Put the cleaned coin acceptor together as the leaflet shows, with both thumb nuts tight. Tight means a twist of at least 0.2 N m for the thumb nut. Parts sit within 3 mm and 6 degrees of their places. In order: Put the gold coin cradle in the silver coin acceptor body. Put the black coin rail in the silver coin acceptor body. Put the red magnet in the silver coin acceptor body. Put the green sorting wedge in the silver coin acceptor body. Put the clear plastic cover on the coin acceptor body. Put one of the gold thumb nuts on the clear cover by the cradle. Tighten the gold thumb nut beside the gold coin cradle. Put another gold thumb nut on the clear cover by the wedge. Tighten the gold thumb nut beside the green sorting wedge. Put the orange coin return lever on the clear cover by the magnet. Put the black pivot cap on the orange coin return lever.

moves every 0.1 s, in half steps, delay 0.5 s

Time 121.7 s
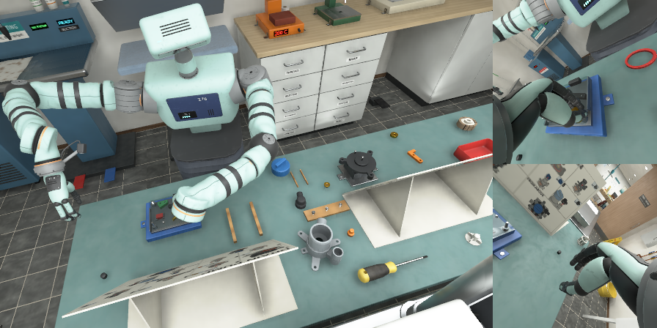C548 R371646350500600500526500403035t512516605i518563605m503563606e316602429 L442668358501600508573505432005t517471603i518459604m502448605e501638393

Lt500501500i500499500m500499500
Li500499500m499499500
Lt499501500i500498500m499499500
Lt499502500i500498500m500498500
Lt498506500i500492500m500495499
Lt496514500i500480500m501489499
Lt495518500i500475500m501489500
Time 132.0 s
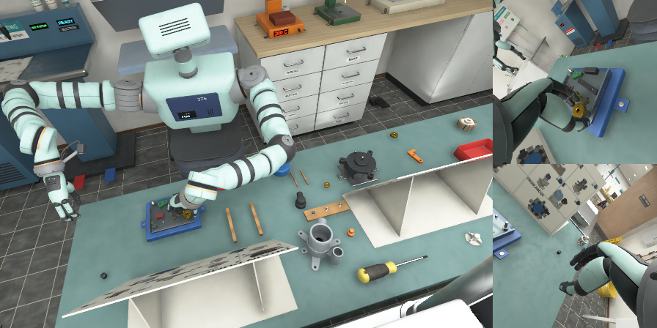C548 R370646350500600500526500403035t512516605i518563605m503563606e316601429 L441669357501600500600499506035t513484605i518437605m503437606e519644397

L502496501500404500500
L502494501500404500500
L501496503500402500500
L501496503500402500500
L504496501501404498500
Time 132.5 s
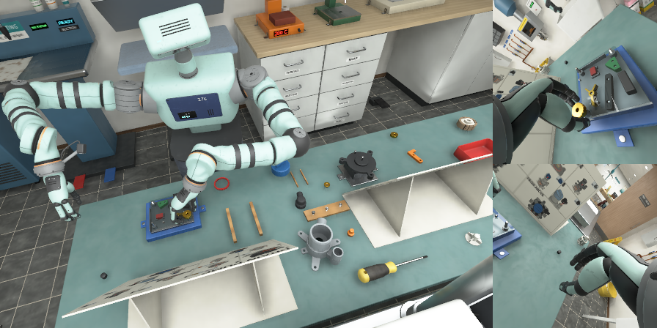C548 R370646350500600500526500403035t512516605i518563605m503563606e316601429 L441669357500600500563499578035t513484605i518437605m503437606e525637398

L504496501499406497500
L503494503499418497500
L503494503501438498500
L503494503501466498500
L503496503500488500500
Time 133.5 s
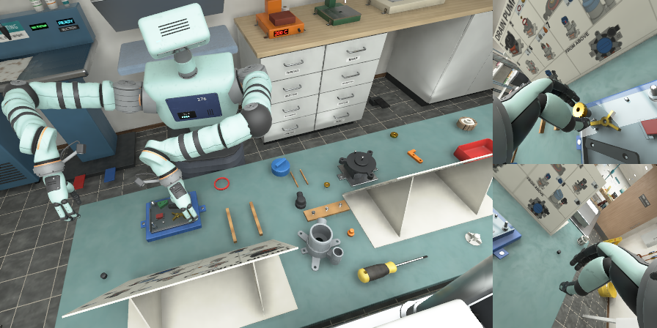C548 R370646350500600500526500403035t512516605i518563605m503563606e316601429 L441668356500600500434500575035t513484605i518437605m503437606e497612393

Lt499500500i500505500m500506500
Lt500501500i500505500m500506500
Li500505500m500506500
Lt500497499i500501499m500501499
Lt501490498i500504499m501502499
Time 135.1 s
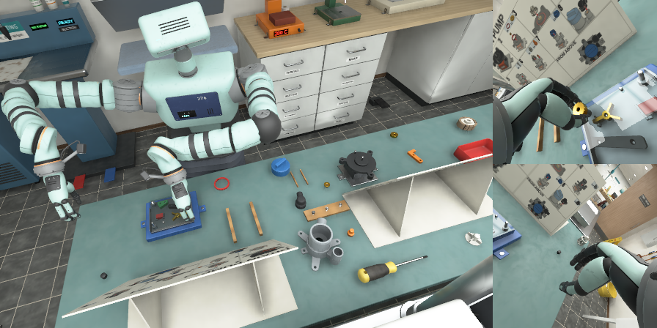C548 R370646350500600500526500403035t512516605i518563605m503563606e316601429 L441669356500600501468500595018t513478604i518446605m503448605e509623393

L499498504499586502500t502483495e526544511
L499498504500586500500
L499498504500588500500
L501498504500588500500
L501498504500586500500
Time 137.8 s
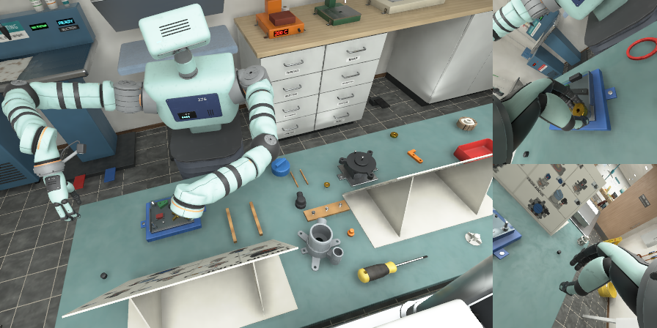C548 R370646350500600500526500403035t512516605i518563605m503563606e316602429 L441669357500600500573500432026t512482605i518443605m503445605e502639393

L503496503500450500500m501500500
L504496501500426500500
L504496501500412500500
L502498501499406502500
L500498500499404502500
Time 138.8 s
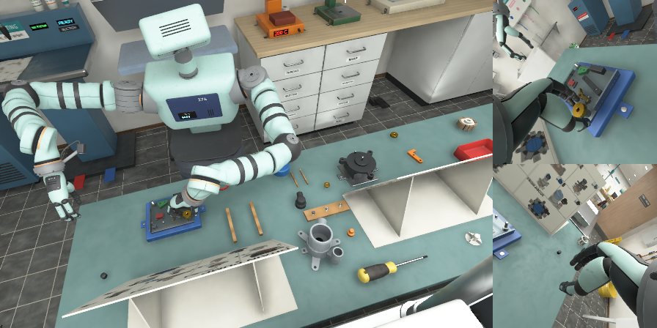C548 R370646350500600500526500403035t512516605i518563605m503563606e316602429 L441669356501600500599499515035t513485605i517437605m504437605e522642397

L501496503500404500500e455462482
L501496503500402500500
L501496503498402499500
L504496501499404497500
L504496501501406498500
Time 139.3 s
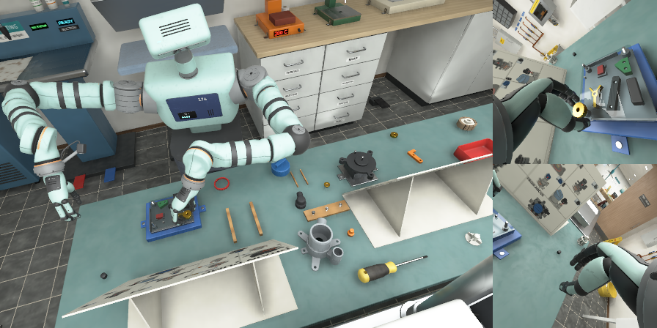C548 R370646350500600500526500403035t512516605i518563605m503563606e316602429 L441669356500600501548499588035t513485605i517437605m504437605e523634397

L503496503501418498500
L503494503501438498500
L503494503500466500500
L503496503500488500500
hold
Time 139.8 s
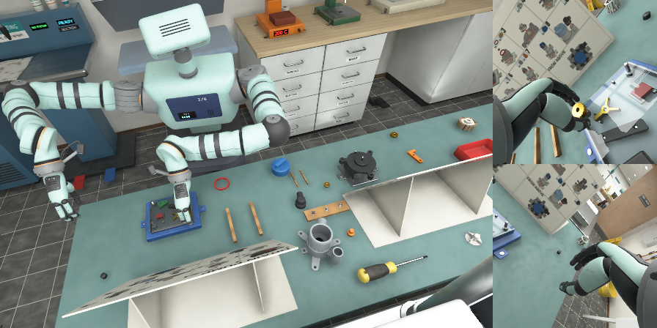C548 R370646350500600500526500403035t512516605i518563605m503563606e316602429 L441669356499600500459499591035t513485605i517437605m504437605e505618393

Lt500497500i500503500m500502500
Lt500494500i500505500m500504500
Li500505500m500504500
Lt500495500i500505500m500504500
Lt500498500i500505500m500504500
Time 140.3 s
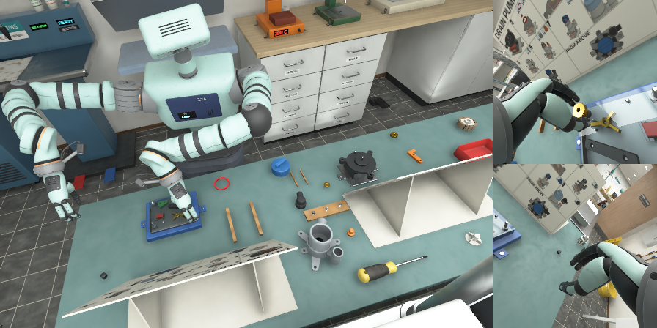C548 R370646350500600500526500403035t512516605i518563605m503563606e316601429 L441669356500600500434500575035t513485605i517437605m504437605e497612393

Lt500501500i500506500m500504500
Lt500501500i500506500m500504500
Li500501499m500504500
L501496503500504500500i500500499m500504500
L499496504500522500500m500505500
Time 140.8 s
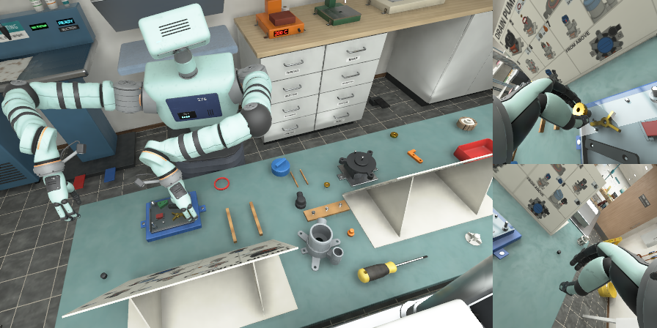C548 R370646350500600500526500403035t512516605i518563605m503563606e316602429 L441669356500600500434500575024t513479605i517444605m504443605e497612393

L499498504500544500500m500502500
L499498504500566500500t500493498i500503499m500501499e559560495
L499498504500580500500t501487497i500507498m500503498
L499498502499584502500t501482495i500511497m500505497
L499498502499586502500
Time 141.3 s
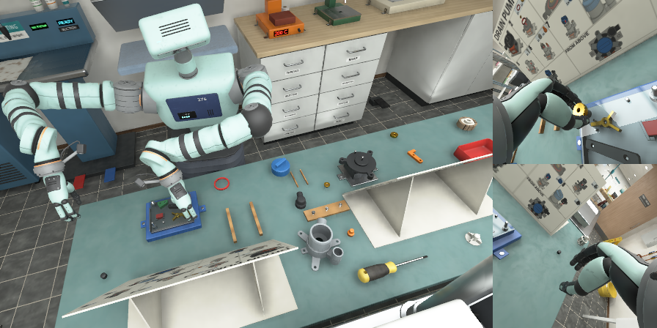C548 R370646350500600500526500403035t512516605i518563605m503563606e316602429 L441669356500600500440500580022t513481605i518445605m504448606e499613393

L499498504499588502500m500505498
L499498504499586502500
L501498504500586500500
L501496504500586500500
L501498504499586502500
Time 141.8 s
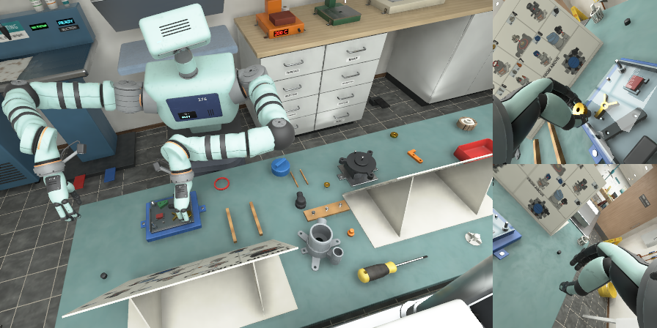C548 R370646350500600500526500403035t512516605i518563605m503563606e316602429 L441669356501600501508499600018t512477604i518446605m503448605e516629394

L501498504499586502500
L501496504500588500500e480526497
L501496503500588500500t504485495i499511496
L499498502500586500500
L501498504500586500500
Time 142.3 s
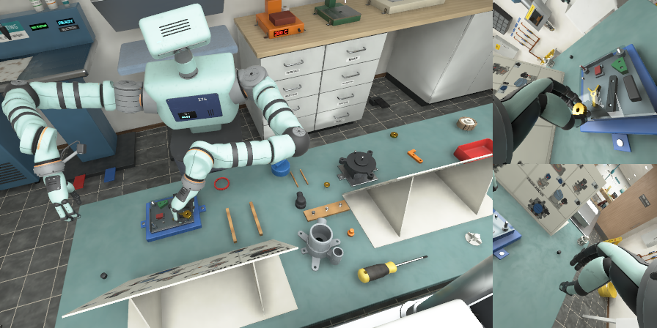C548 R370646350500600500526500403035t512516605i518563605m503563606e316602429 L441669357500600500579499562018t512477604i518446605m503448605e526639398

L502496505498586499500
L502496505498584499500
L502496505498572499500
L502496505498556499500
L502496505499530497500t500484496i499510497m501503499
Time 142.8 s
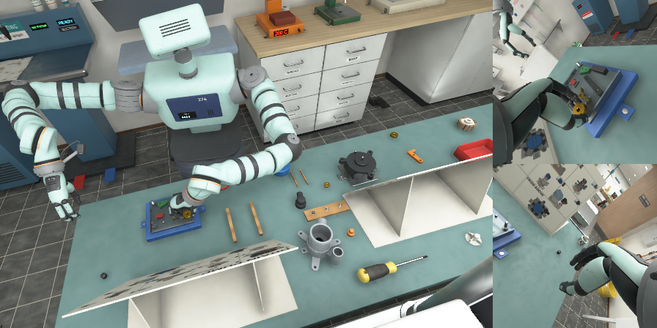C548 R370646350500600500526500403035t512516605i518563605m503563606e316601429 L441669356500600501599500484017t514478604i518446605m503449605e517643396

L502498505499510497500
hold
hold
Lt501491498i500505499m500502500
Lt501500500i501500500m500501500
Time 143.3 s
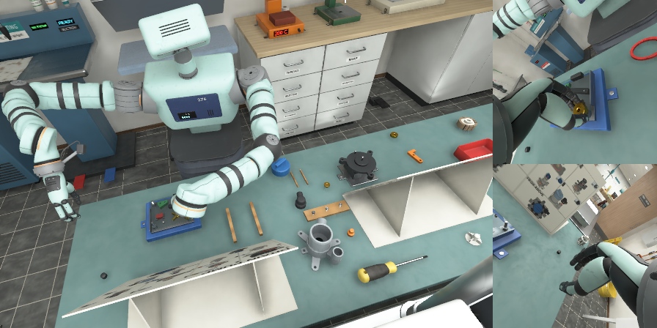C548 R370646350500600500526500403035t512516605i518563605m503563606e316601429 L441669356499600500574501432018t514478604i518447605m503449605e503638393

Lt501501500i500499500m500499500
Lt500501500i500498500m500498500
Lt500501500i499498500m500497500
Lt500502500i500497500m500497500
Lt500506500i500493500m500491500
L501496503t500505500
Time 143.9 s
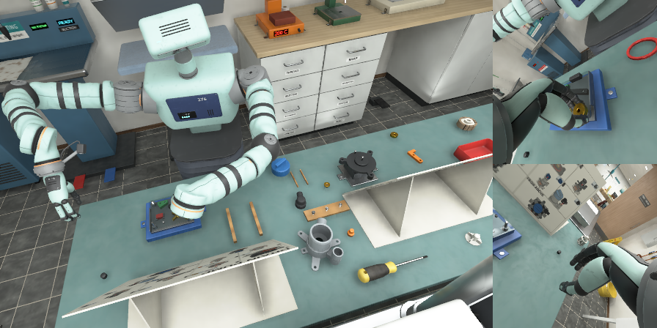C548 R370646350500600500526500403035t512516605i518563605m503563606e316601429 L441669357500600500573500432020t513480605i518446605m503448605e503638393

Lt500502500m500494500
Li500498500
Lm500499500
hold
L503498503500486500500
L501498503500462500500
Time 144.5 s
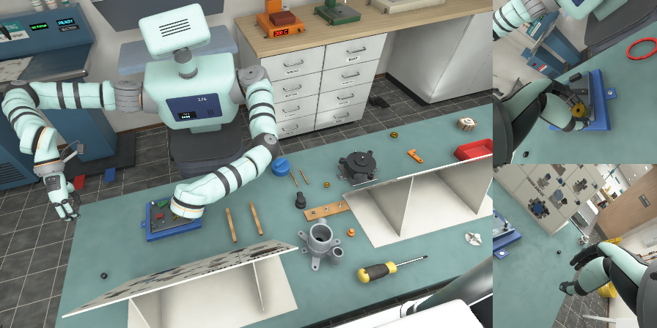C548 R370646350500600500526500403035t512516605i518563605m503563606e316601429 L441669357500600500573500432034t513485605i518438605m503439605e502638393

L502496501500438500500
L504496501500418500500
L504498501500408500500
L502498501499404502500
L501496503499404502500e550500515
L501496503499404502500
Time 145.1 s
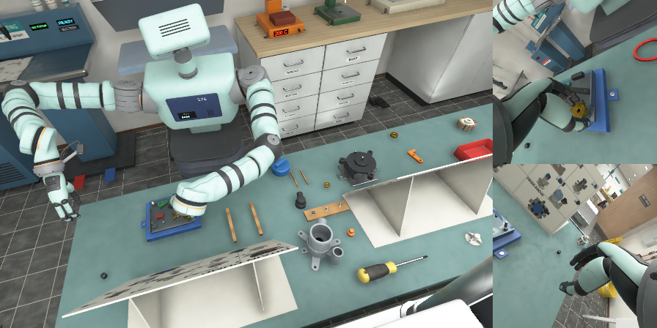C548 R370646350500600500526500403035t512516605i518563605m503563606e316601429 L441669357501600500585499448035t513485605i518437605m503437605e510641394

L499496502499404502500
L499496502499404502500
L502496501499404502500e482468490
L502496501500404500500
L501496503500404500500
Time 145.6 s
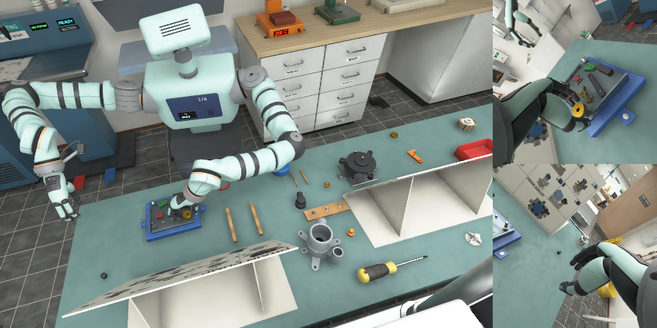C548 R370646350500600500526500403035t512516605i518563605m503563606e316602429 L441669357501600501594498533035t513485605i518437605m503437605e525640398

L502496501498402499500
L504496501499402497500
L503496503501404498500
L503496503501412498500
L503496503501426498500
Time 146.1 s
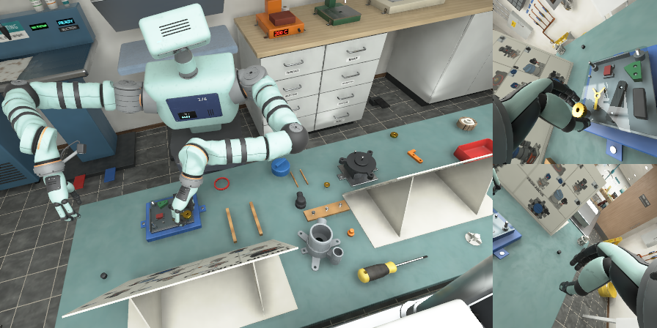C548 R370646350500600500526500403035t512516605i518563605m503563606e316602429 L441669356500600501531499595035t513485605i518437605m503437605e519629395

L503494503501450498500
hold
L502496505500496500500
hold
L501498503t500494500i500504500m500505500
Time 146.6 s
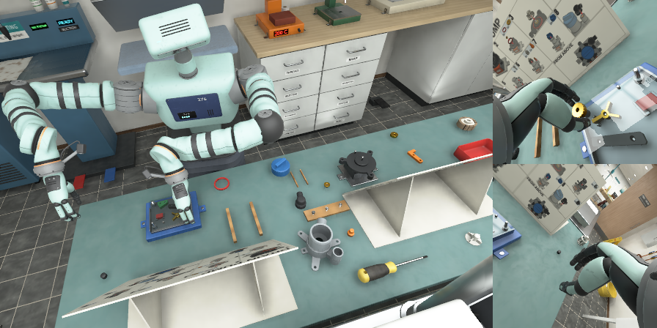C548 R370646350500600500526500403035t512516605i518563605m503563606e316602429 L441669356500600500447500585035t513485605i518437605m503437605e499613393

hold
Li500504500m500505500
Lt499495500i500504500m500505500
Lt499495500i500504500m500505500
Lt499500500i500504500m500505500
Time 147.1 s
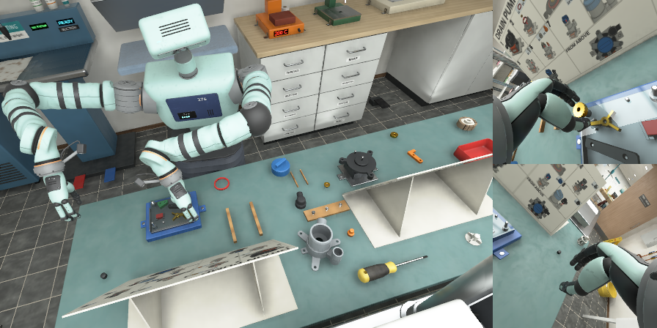C548 R370646350500600500526500403035t512516605i518563605m503563606e316602429 L441669356500600500434500575035t513485605i518437605m503437605e497611393

Lm500503500
Lt500493498i500503499m500501499
Lt501485496i500506498m500503498
Lt502481494i499509497m500504498
L501496503500512500500
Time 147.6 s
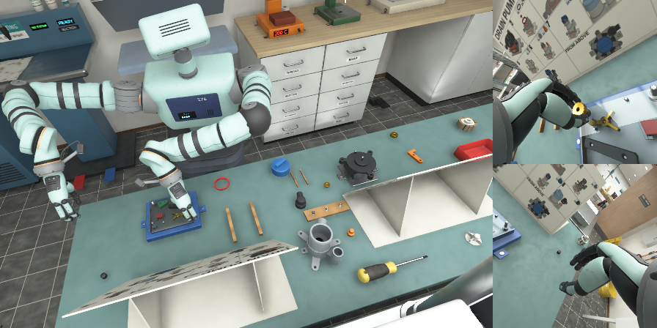C548 R370646350500600500526500403035t512516605i518563605m503563606e316602429 L441669356500600500434500576021t513479605i518444605m503446606e497611393

L504496501500532500500m501505498
L504496501500554500500t501487497i500508498e553550495
L502496501500574500500t500488497i500507498m501504499
L502496501499584502500t499486496i500508498
L502496501499586502500t499487496i499506498
L501498503499586502500t499486496i499507498m500505498
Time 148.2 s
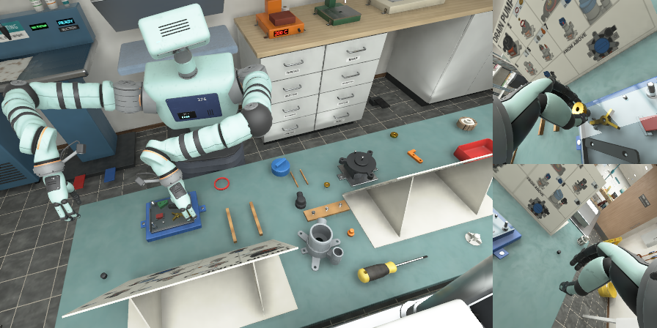C548 R370646350500600500526500403035t512516605i518563605m503563606e316602429 L441669356500600501444500583018t514476604i517445605m503446605e500613393

L499498502500586500500t500484496i499508498
L499496502500586500500t500484495i500509498m500506498
L501496503499586502500
L501498503499588502500
L501498503501588503500
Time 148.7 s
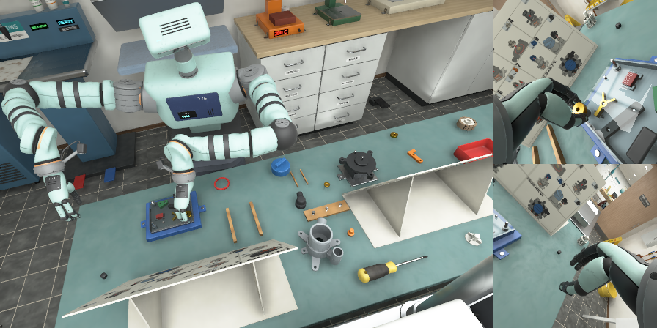C548 R370646350500600500526500403035t512516605i518563605m503563606e316601429 L441669357500600501517499599018t514477604i517445605m504446605e518630395

L501498503501586503500e489532500
L501498503499586502500
L499498502500586500500
L501498503502586501500
L501496504502588501500
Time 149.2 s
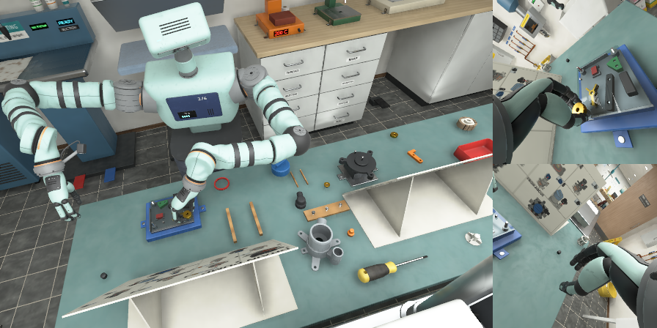C548 R370646350500600500526500403035t512516605i518563605m503563606e316601429 L441669357501600500584499554017t514476604i518446605m503446605e526639398

L499496504500588500500
L499496504500578500500t498485495i499508497
L499496504500564500500
L499496504500544500500
L499496504501520498500
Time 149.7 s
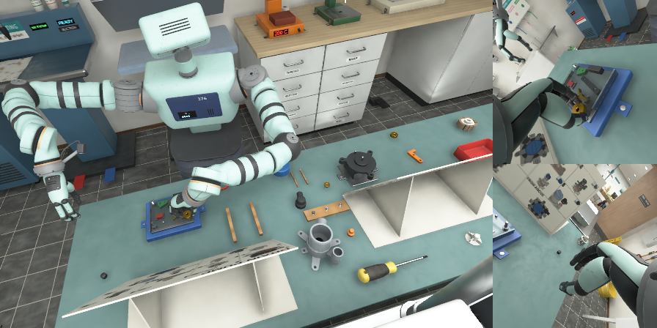C548 R370646350500600500526500403035t512516605i518563605m503563606e316601429 L441669357500600500597500476017t514476604i518446605m503446605e516642395

hold
hold
Lt498488496i500506498m500504498
Lt499496499i500502499m500501499
Lt500501500i500499500m500499500
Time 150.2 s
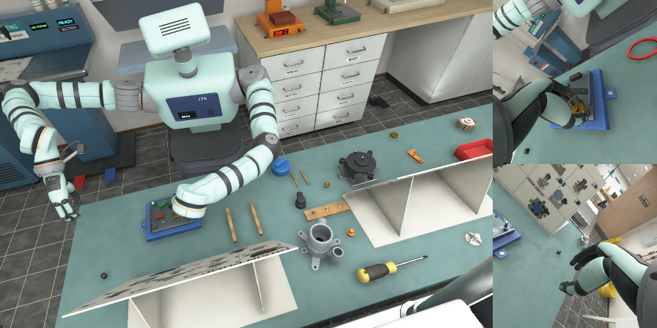C548 R370646350500600500526500403035t512516605i518563605m503563606e316601429 L441669356500600500573500432017t514476604i518446605m503446605e503638393

Lt500501500i500499500m500499500
Lt500501500i500498500m500498500
Lt499502500i500497500m500497500
Lt499505500i500494500m500493500
Lt498507499i500494500m500493500
Lt498504500
hold
L503498503500496500500
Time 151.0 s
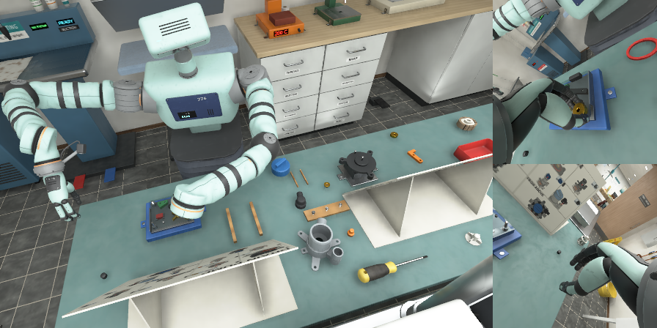C548 R370646350500600500526500403035t512516605i518563605m503563606e316601429 L441669356500600500573500432022t515479605i518444605m503445605e502637393

L503496503500476500500
L501496503500452500500
L501496503500428500500
L501496503499410502500
L502496501497404501500
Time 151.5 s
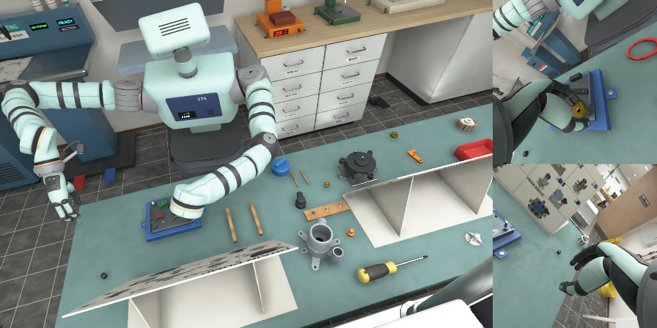C548 R370646350500600500526500403035t512516605i518563605m503563606e316601429 L441669357500600500574500432035t513485605i518438605m503437605e503637393

L502498501499404502500
L502498501499404502500e544494513
L502498501499402502500
L502496501499404502500
L501496503500404500500
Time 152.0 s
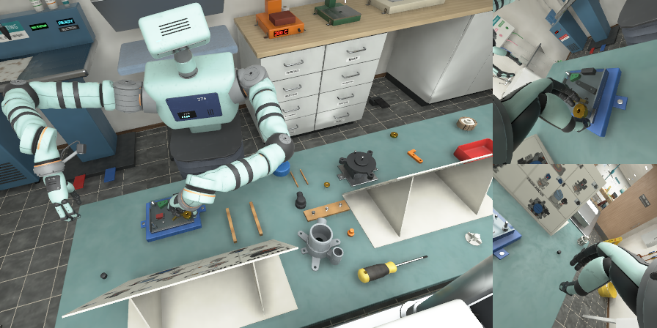C548 R370646350500600500526500403035t512516605i518563605m503563606e316601429 L441669357501600500599499487035t513485605i518437605m503437605e519641396

L501498503500402500500
L502496501499404502500
L502496501500404500500
L502496501501402498500
L503496503499402497500
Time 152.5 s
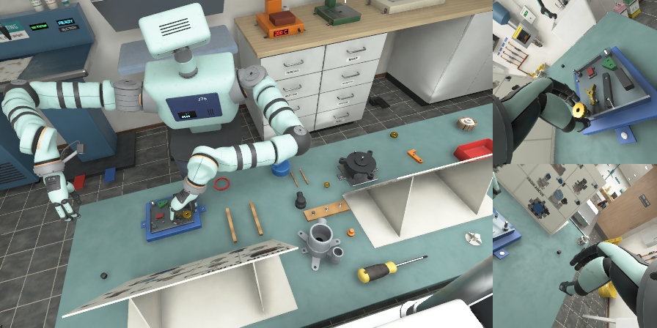C548 R370646350500600500526500403035t512516605i518563605m503563606e316601429 L441669356501600501570499571035t513485605i518437605m503437605e525634397

L503496503499406497500
L503494503501420498500
L503494503501438498500
L503496503501466498500
L503496503500488500500
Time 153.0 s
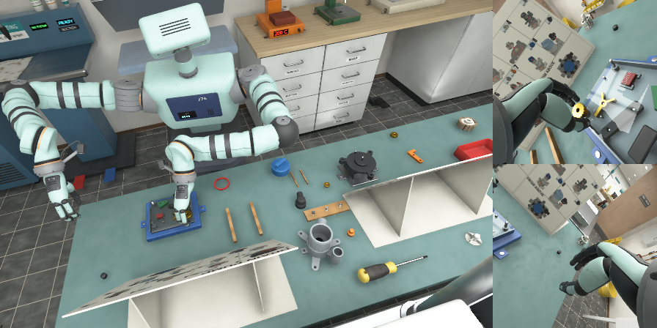C548 R370646350500600500526500403035t512516605i518563605m503563606e316601429 L441669356499600501485499599035t513485605i518437605m503437605e509620393

L501496503500498500500
Lt500496500i500502501m500503500
L501496503t500494500i500504501m500505500
Lt500494500i500504500m500505500
Lt500495500i500506500m500505500
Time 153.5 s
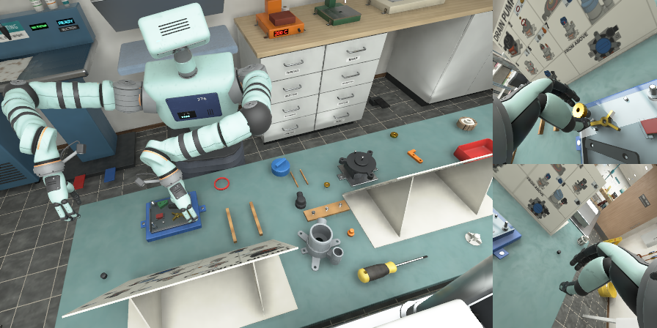C548 R370646350500600500526500403035t512516605i518563605m503563606e316601429 L441669356500600500435500576035t513485605i518437605m503437605e497610394

Lt500495500i500506500m500505500
Lt500501500i500505500m500505500
Lt500501500i500506500m500505500
Li500501500m500505500
Lt500491498i500504498m500501499
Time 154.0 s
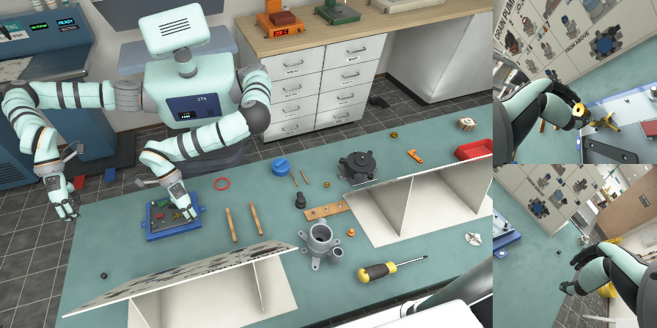C548 R370646350500600500526500403035t512516605i518563605m503563606e316601429 L441669356500600500434500575026t513480605i518441605m503442605e496610394

Lt501484496i499507497m500501498
L501498503500504500500m501502498
L501498503500522500500t501487497i499508498e521526495
L503496503500544500500t500488497
L504498501500564500500m500504499
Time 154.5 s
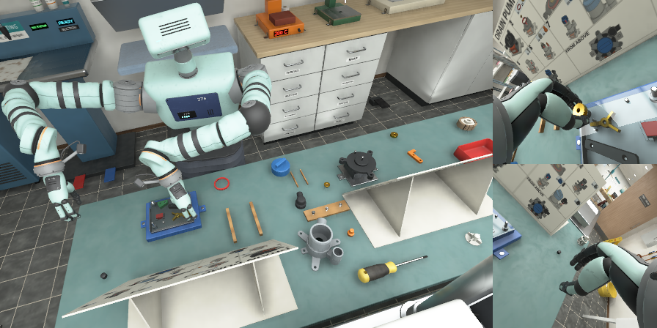C548 R370646350500600500526500403035t512516605i518563605m503563606e316601429 L441669356500600500434500575020t513480605i518447606m503448606e496610394

L501498503499578502500t500487496i500509497
L501498503499586502500t500485496i500510497m500504499
L501498503500588500500t500483495i500511496m500505498
L501498503500586500500
L501498503499586502500
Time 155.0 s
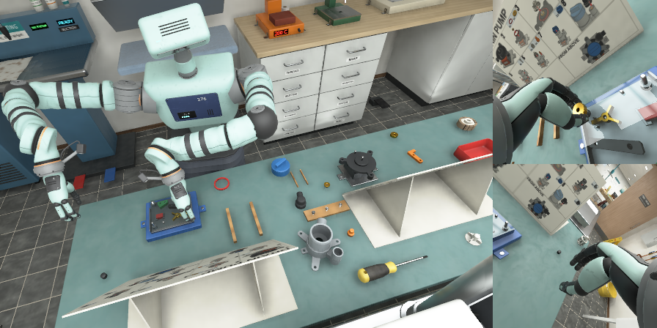C548 R370646350500600500526500403035t512516605i518563605m503563606e316601429 L441669356500600501461499592018t514478605i517447605m504447605e505617393

L501498503499586502500i499510497
L501496503499586502500
L501496503501586503500
L501498503502588501500e499536504
L501498503500588500500
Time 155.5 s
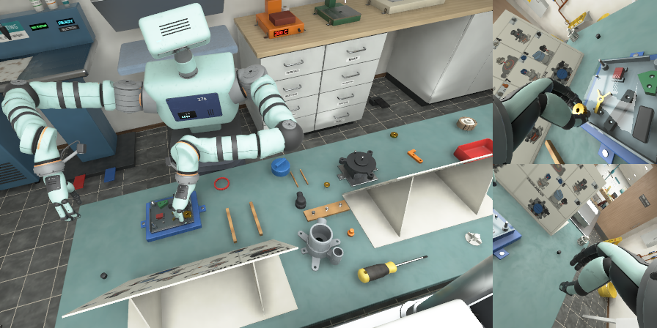C548 R370646350500600500526500403035t512516605i518563605m503563606e316601429 L440669357501600501540499592017t513477604i519448605m503447605e522632396

L501496503499586502500
L501498503501586503500
L501498503502588501500
L501498503500586500500
L501498503500584500500
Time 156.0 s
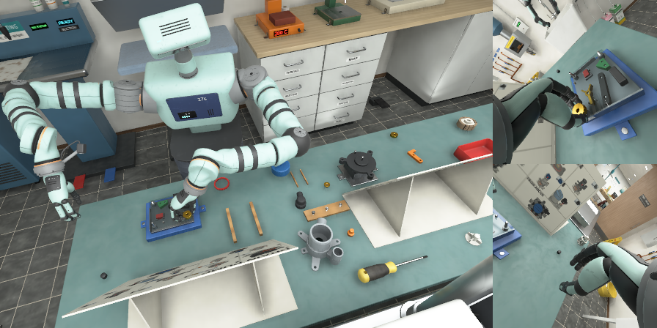C548 R370646350500600500526500403035t512516605i518563605m503563606e316602429 L441669357501600500595499532017t513477604i518447605m503447605e525640398

L501498503502572501500
L499498502500556500500
L499498504500532500500
hold
hold
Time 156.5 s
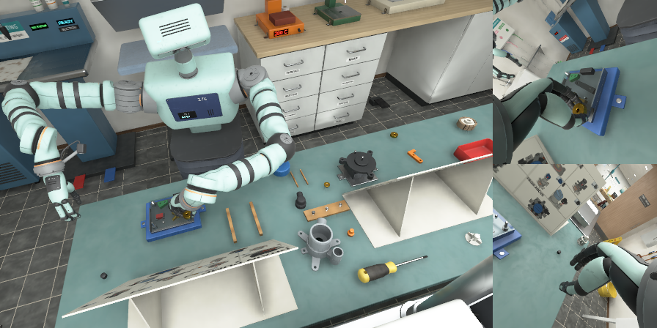C548 R370646350500600500526500403035t512516605i518563605m503563606e316601429 L441669357500600500589500454017t513477604i518447605m503447605e511640394

Lt499488497i499507498m500504499
Lt500496499i500503499m500501499
Lt500501500i500499500m500499500
Lt500501500m500498500
L501498503t500501500i500498500m500498500
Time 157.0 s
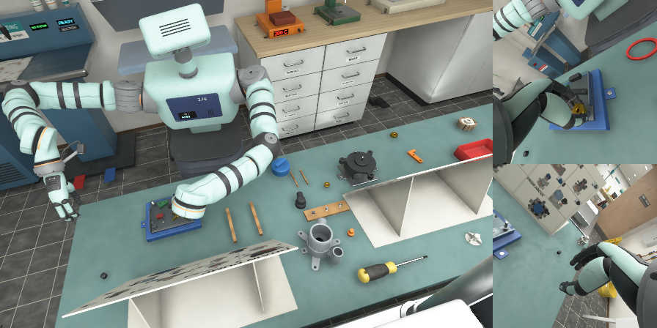C548 R370646350500600500526500403035t512516605i518563605m503563606e316601429 L441669357500600500573500432017t514477604i518448605m503447605e503637393

Lt500501500i500497500m500497500
Lt499505500i500493500m500494500
Lt499507499i500492500m500493500
Lt499505500i499494500
Lt499501500
L501496503498496499500m501498500
L501496503498476499500
